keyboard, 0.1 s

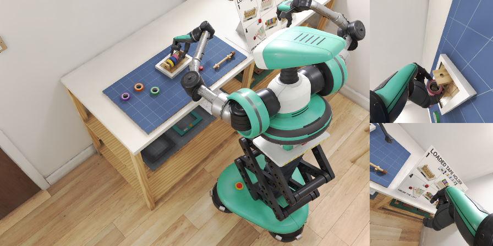R 451 1072 1301, 18 98 11, -51 -1 86, 28, tips 15 17 125, 15 76 125, 6 44 74, -10 40 66, -21 39 59. L -78 1245 1257, -46 71 -54, 76 -1 -65, 25, tips 15 -17 124, 15 -71 125, 7 -44 65, -10 -42 58, -22 -41 52. Base. Camera 2105, -2 83 56, 100 2 0

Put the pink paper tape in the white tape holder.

R> x1 L> d1 f2 w1 k1 j1 x15
